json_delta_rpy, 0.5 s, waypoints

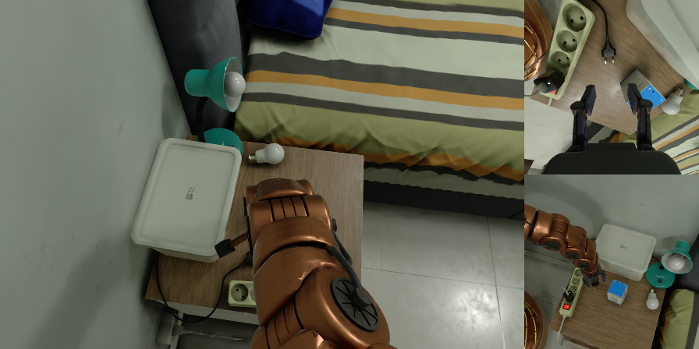R 543 295 120, 7 4 -100, 78 62 8, 53. Camera 337 278 860, 42 6 -90, 14 -99 0

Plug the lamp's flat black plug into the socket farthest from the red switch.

{"arm": {"position": {"x": -16.9, "y": 24.1, "z": -73.2}, "rotation": {"roll": -2.7, "pitch": -1.0, "yaw": 1.9}}}
